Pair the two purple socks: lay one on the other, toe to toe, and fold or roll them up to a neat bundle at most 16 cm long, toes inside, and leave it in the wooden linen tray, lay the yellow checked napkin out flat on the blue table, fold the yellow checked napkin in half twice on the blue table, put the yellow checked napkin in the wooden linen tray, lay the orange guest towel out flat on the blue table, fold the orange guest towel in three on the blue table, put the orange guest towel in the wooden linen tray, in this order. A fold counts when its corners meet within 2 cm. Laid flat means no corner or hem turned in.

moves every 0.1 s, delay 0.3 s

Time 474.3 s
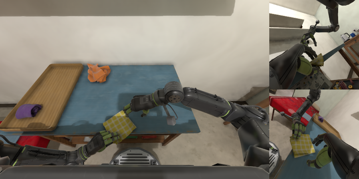C551 R505614302479598500402479500059t515509624i524584625m506584625r490540566l479539560e610586284 L479641280578544545462590478031t516476624i524430626m507430625r490460566l479461559e384586256 E500551

L501498500t500496500i500506500m500506500
Lt500496500i500506500
Lt500496500i500506500m500506500
Lt500495500i500506500m500506500
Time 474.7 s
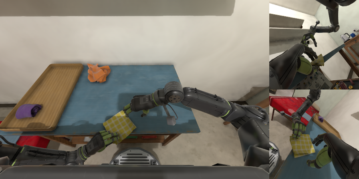C551 R505614302479598500402479500059t515509624i524584625m506584625r490540566l479539560e610586284 L479640280578544545462590478015t515469624i524439626m507440626r490460566l479461559e383586256 E500551

Li500506500m500506500
Lt500495500i500507499m500507499
Lt500494500i500507499m499506499
Lt500493499i500506498m499503498
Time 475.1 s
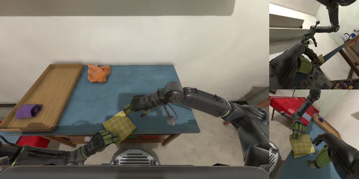C551 R505614302479598500402479500059t515509624i524584625m506584625r490540566l479539560e610586284 L479640280578544545462590478006t515466625i524445626m507444627r490460566l479461559e383586256 E500551

L500500500t500491499i499504499
Lt501492498i499501499m500506497
Lt502486495i498504498m499509496r500499499l500499499
Lt503479492i497509496m499513494r500500497l500500497
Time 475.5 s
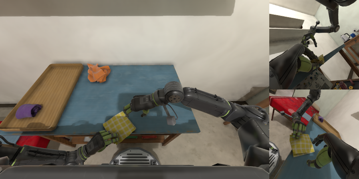C551 R505614302479598500402479500059t515509624i524584625m506584625r490540566l479539560e610586284 L479640280578544545462590478002t514464626i525450625m507444627r490460566l479461559e383586256 E500551

Lt503476491i496511496m498514494
Lr500500497l501500497
Lr500500497
Lt504475490r500500497l501499498
